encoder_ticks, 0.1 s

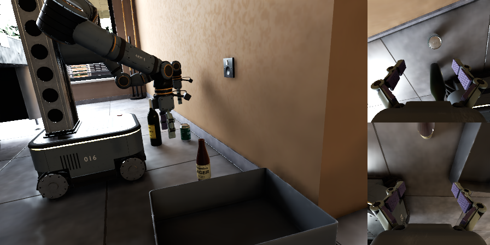R joints -36 76 121 59 -66 33, 308 -369 255, 0 0 -100, 0 -100 0, 106. L joints 20 1 85 2 -101 -16, 531 216 257, 5 -2 -100, -29 -96 0, 106. Torso joints 182. Camera 145 -1145 508, 27 93 -26, 95 -30 -9
1636,2916,3426,2722,1298,2427,106,2274,2054,3010,2065,895,1860,106,182

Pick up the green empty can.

1636,2915,3425,2721,1298,2426,106,2244,2067,3034,2101,931,1747,106,182
